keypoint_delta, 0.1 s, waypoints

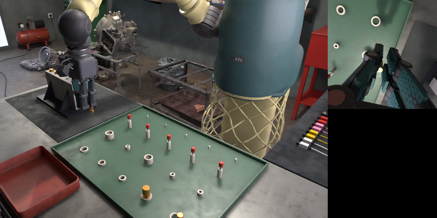R -242 377 744, 0 100 0, -73 0 68, 10. Camera 522, 0 48 88, 100 0 0

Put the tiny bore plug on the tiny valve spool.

R473485543491500510505499496
